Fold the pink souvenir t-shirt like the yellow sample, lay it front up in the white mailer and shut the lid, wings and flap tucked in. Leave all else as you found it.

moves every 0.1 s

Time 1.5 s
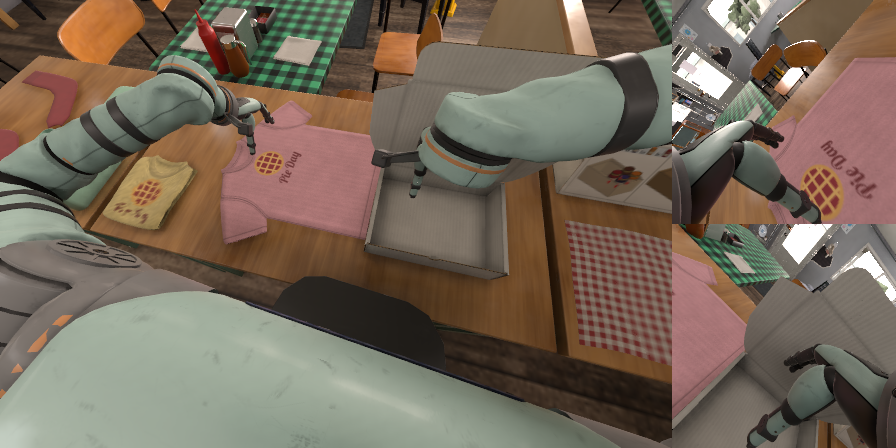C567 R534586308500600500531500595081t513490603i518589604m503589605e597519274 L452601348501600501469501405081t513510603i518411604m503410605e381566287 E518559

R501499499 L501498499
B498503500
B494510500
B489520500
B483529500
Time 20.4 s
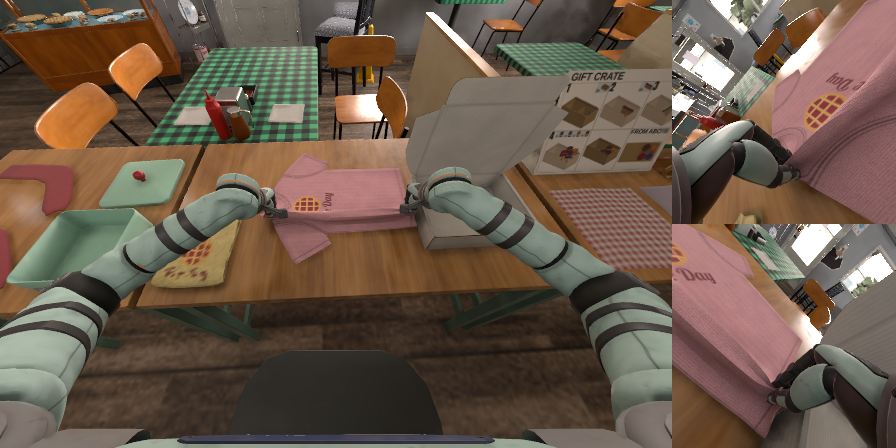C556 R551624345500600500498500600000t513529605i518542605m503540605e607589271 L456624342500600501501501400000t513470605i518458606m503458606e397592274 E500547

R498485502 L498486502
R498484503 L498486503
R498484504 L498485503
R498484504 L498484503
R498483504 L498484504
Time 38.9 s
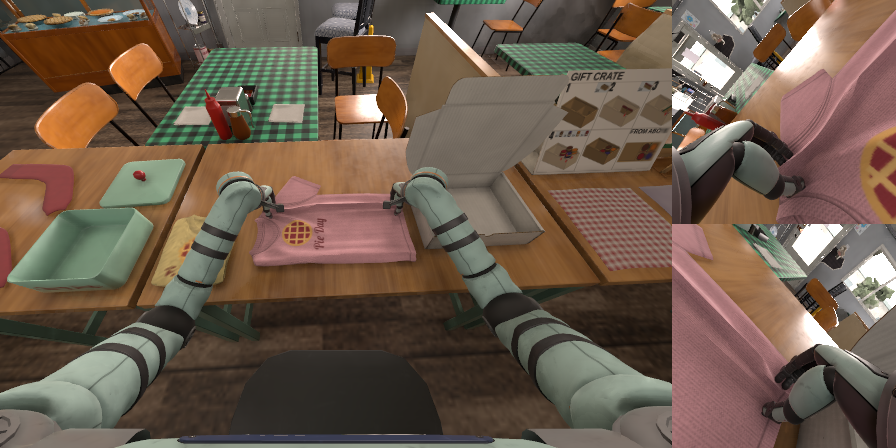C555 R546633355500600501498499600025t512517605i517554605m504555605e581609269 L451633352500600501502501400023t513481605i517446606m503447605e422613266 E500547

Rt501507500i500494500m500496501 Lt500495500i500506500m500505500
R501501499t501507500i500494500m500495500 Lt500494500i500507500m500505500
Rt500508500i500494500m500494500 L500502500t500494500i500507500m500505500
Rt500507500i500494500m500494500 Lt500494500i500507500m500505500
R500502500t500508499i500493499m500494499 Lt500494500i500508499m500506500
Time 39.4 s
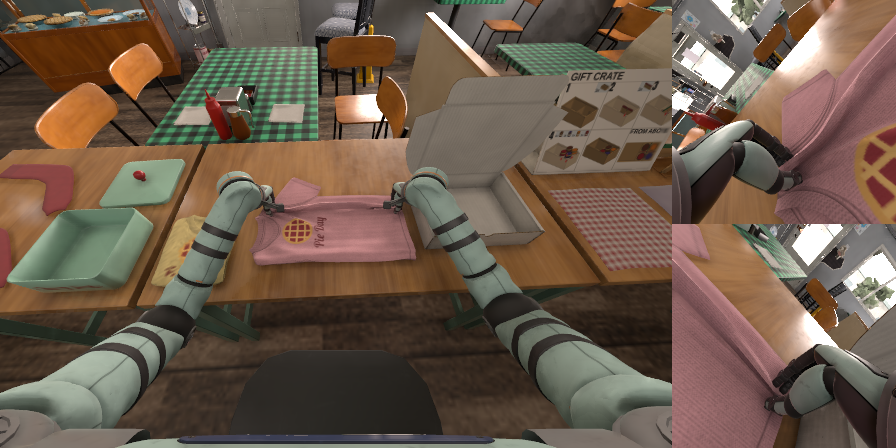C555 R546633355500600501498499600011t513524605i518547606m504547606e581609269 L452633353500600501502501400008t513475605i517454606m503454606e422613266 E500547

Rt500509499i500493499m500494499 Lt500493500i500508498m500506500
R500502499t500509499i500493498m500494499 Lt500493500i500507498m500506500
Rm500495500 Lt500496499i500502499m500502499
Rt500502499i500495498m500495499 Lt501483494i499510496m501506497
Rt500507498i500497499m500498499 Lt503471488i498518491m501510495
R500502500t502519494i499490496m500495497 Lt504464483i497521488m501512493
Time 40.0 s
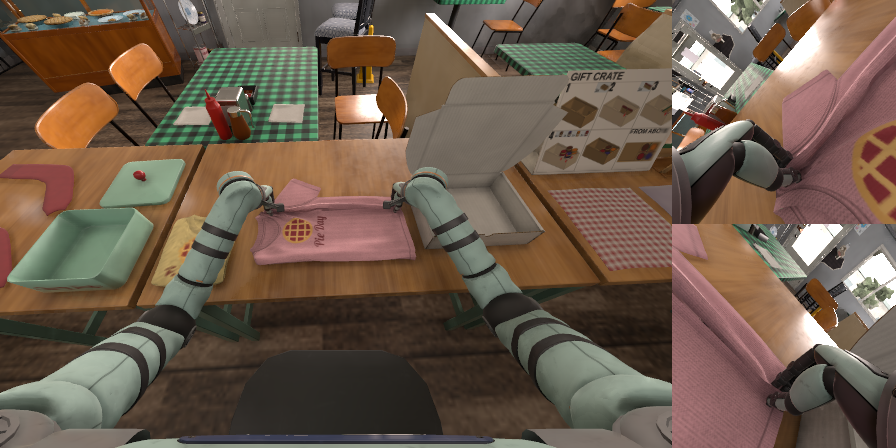C555 R546633355500600501498499600003t513527605i518542605m503542606e581609269 L452633352500600500502500400001t513473605i518460605m504459606e422613266 E500547

R500501500t503530488i497483492m501492495
R500498500t504534483i497480489m501490493 L499500499
R500496499 L499498498
R500492498t504533483m500490494 L499494498
R500488496i497479489 L500490497501501500500
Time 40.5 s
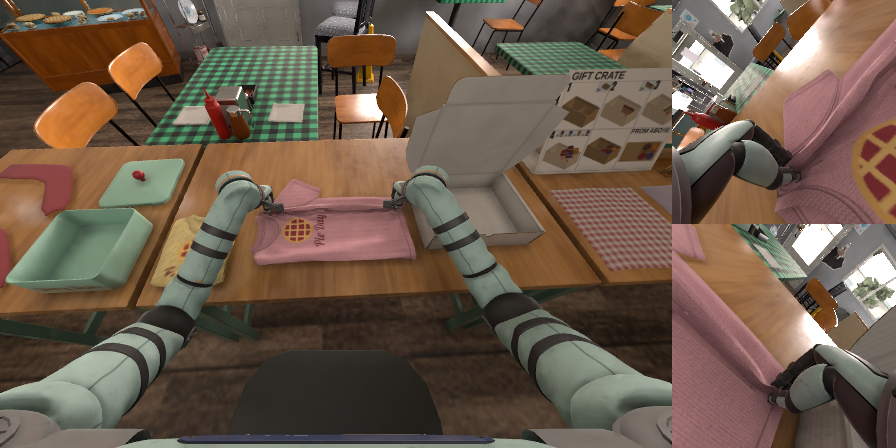C556 R546632354500600500498500600000t513530605i518543606m503541604e581609268 L451632351500600500502500400000t513472605i518460605m503458606e422613265 E500547

R500486495 L500486496
R501486495 L500485495
R501486496 L500484495
R500486497m501490495 L500485495
R499487496498500500500 L500486494499500500500
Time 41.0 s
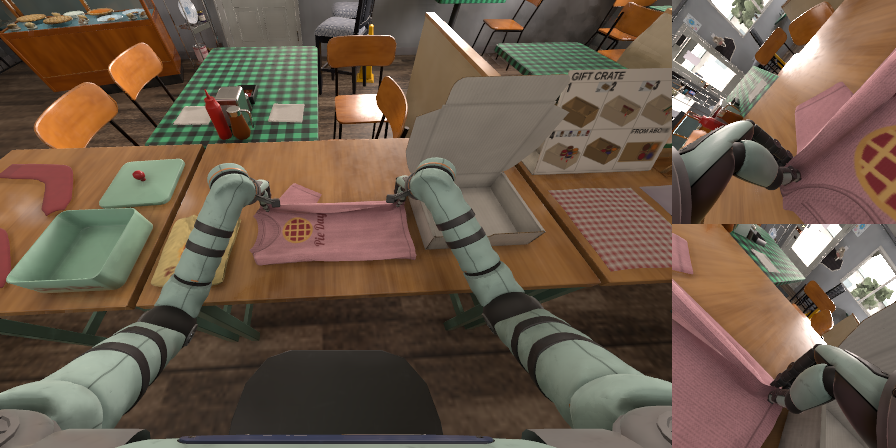C556 R546625353500600501498499600000t513530605i518542606m503541605e581609269 L451625350500600501501501400000t513472605i518460605m503458606e422613266 E500547

R499487494497500500500 L500486494497500500500
R500485492496500500500 L500486493496500500500
R500485491496500500500 L500485491496500500500
R500485490496500499500 L499484490496499500500
R500485489496500499500 L500485489496500500500
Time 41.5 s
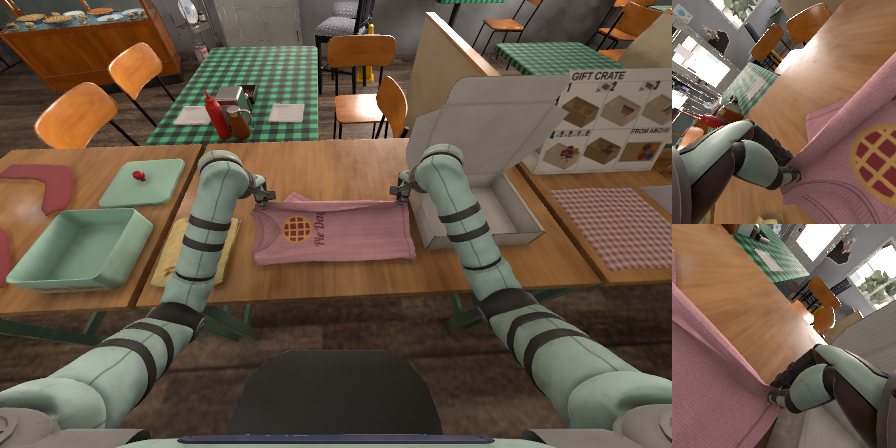C556 R546618348500600494498506600000t514530605i518542606m504540605e578608271 L451618345501600495501495400000t513472605i518460605m503458606e426612268 E500547

R500484488496500500500 L500485488496500500500
R500485488496500500500 L500486488496500500500
R499485488496500500500 L500486489496500500500e505497506
R499485488496500499500 L500486488496500500500e499495507
R499486488496500499500 L499487488496500500500e496494507
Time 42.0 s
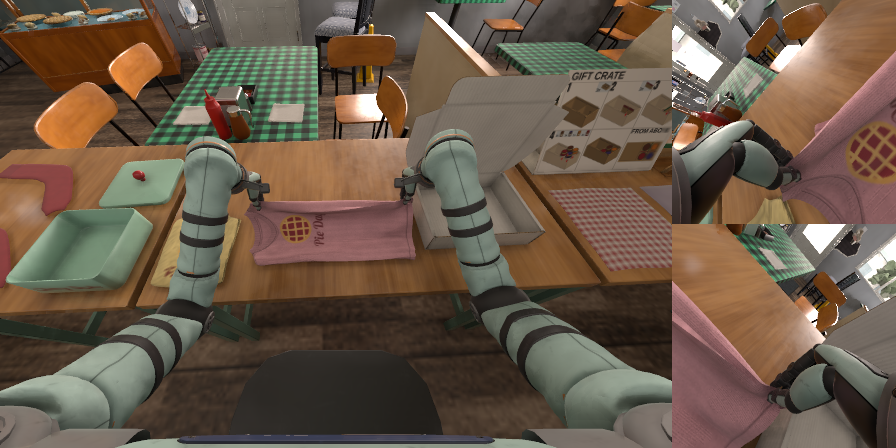C556 R545610342500599487498513599000t514530605i518542606m504540605e575607273 L451610339501599488501488401000t513472605i518460605m503458606e429612270 E500547

R500487488496500500500 L500488488496500500500e496494507
R500487487494500500500e500494507 L500488488494500500500e494492509
R500488488492500500500e512487511 L500488488492500500500e477484513
R500489488492500499500e526479513 L501488488492500500500e457473515
R500490487491500499500e536472513 L500490487491500500500e450466514
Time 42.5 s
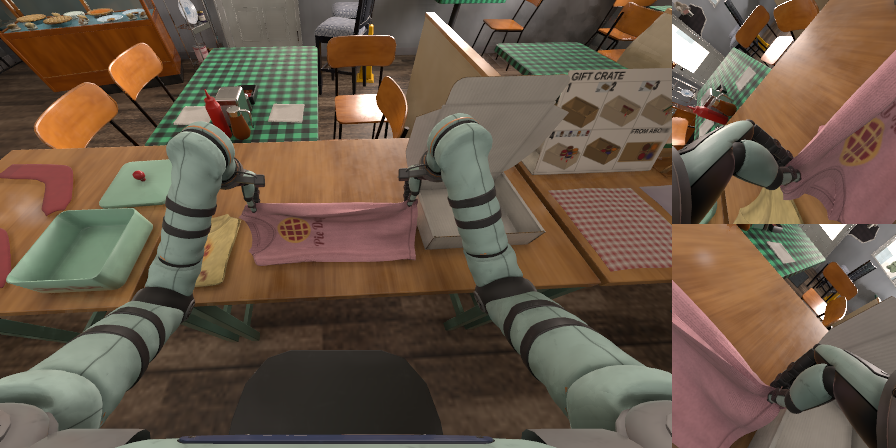C556 R545604335501597476497524597000t514530605i518542606m504540605e579602277 L451605333501597477501477403000t513472605i518460605m503458606e418605275 E500547

R500490486491500500500e537468513 L499490486490500499500e456463513
R501491486491500501500e533467511 L499490486490500499500e465465510
R501492487490500501500t503533483e525469510 L500491487491500499500e474469508
R500493488490501500500e518473508 L500492488491500499500e482474507
R500494489491501500500e513477507 L500493489491500499500e486478505
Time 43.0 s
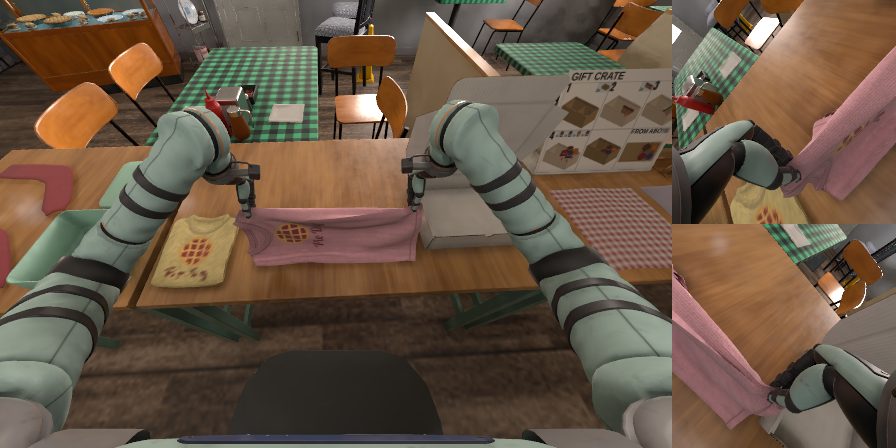C556 R545600328501592460498540592000t514531605i518542606m504540605e595586283 L451601325500592461501461408000t512472605i518460605m503458606e400586281 E500547

R500494490493500501500i497478488e511480505 L499494489493499499500e488480504
R500494490493500501500 L499494489493500499500e490483503
R500494489493500500500 L500494490493500499500e493484503
R500495490494500500500e506484503 L500495491494500499500e494485502
R501496491494501500500e506484502 L500496491494500500500e495486502
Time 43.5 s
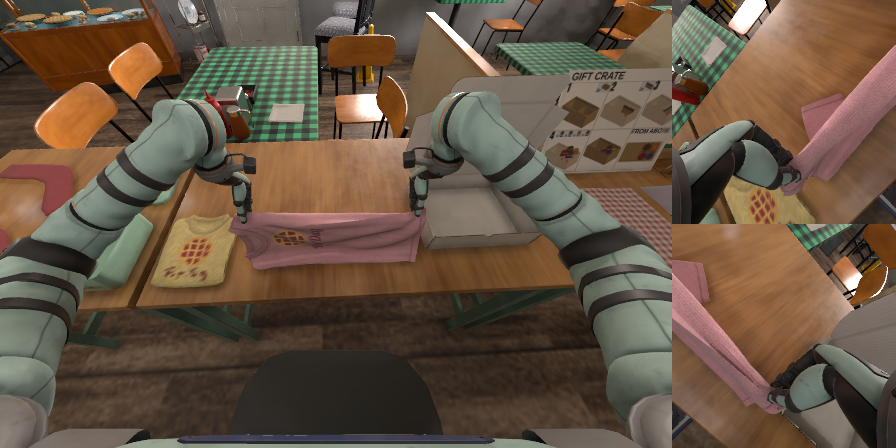C556 R545598322501586449498551586000t514531605i518542606m504540605e601575284 L451598320501586450501450414000t512472605i518460605m503458606e394576282 E500547

R500497492493501500500e504487503 L500496492493500500500e496487503
R500497493493500500500e502489503 L500496493494500500500e497488503
R500497495496500500500e501493502 L500497495496500499500e498493502
Re500497501
hold
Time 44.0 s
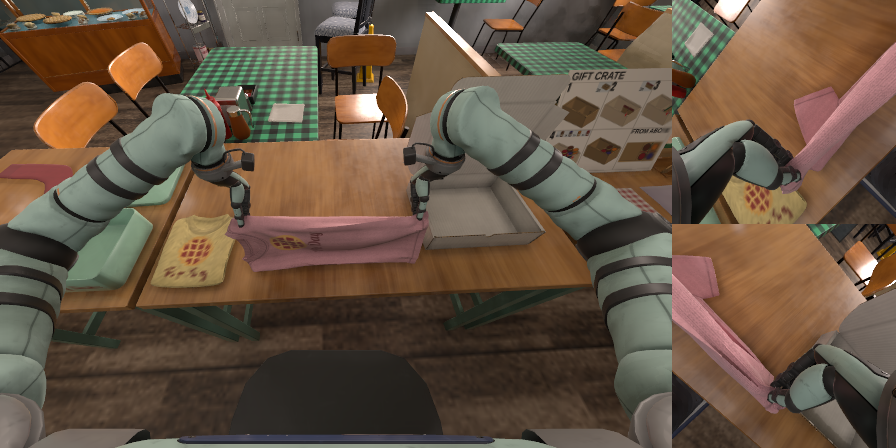C556 R545597319501581441498559581000t514531605i518542606m504540605e603570285 L451597317502582442501442418000t512472605i518460605m503458606e392571282 E500547

hold
hold
hold
R500499499
L500499499
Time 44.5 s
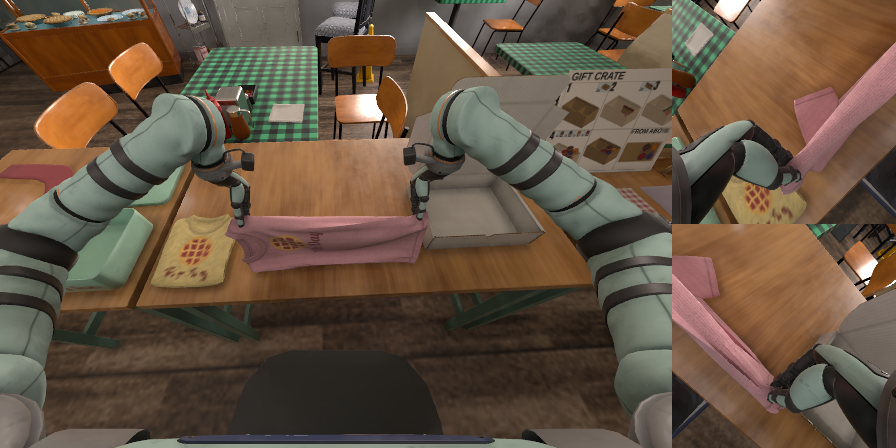C556 R545597320501581441498559581000t514531605i518542606m504540605e603570285 L451597317502582442501442418000t512472605i518460605m503458606e392571283 E500547

hold
hold
hold
hold
hold
R501503502498500500500 L500502503498500500500
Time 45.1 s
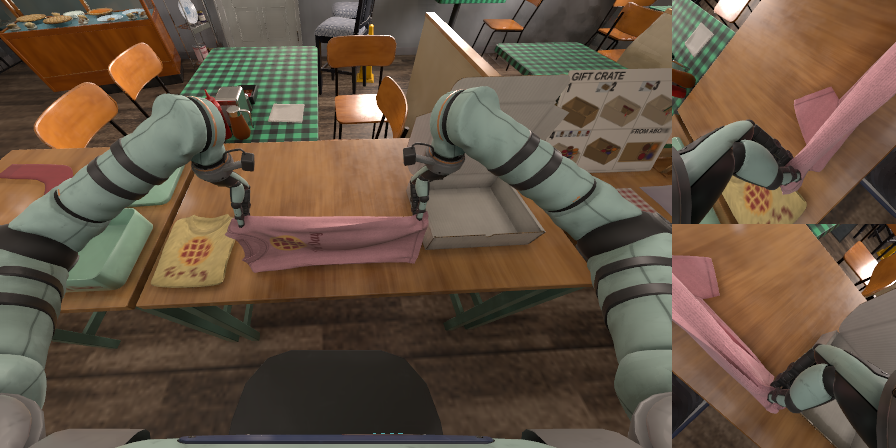C556 R545597320501581441498559581000t514531605i518542606m504540605e603570285 L451597317502582442501442418000t512472605i518460605m503458606e392571283 E500547

R501508505496500500500 L500507507496500501500
R500509507495499500500e494501504 L500509509495500501500e507499506
R500509507495499500500e494499504 L500509509495499500500e506498506
R501509507496500500500 L500508508496499500500
R501509507497500500500 L500509508497500500500
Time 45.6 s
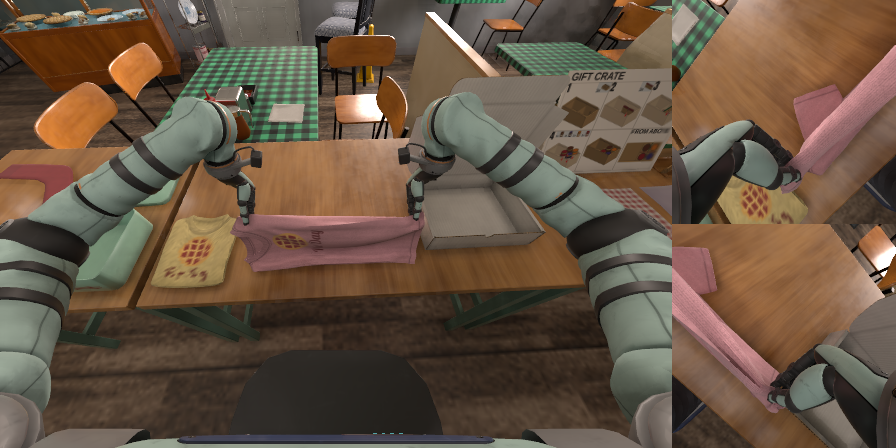C556 R545602323501575434498566575000t514531605i518542606m504540605e600571287 L451603321502576435502435424000t512472605i518460605m503458606e396571285 E500547

R501510506498500500500 L500510508498500500500
R501511506 L500510509
R500512507 L500510509
R500512508 L500511508
R500512509 L500511509
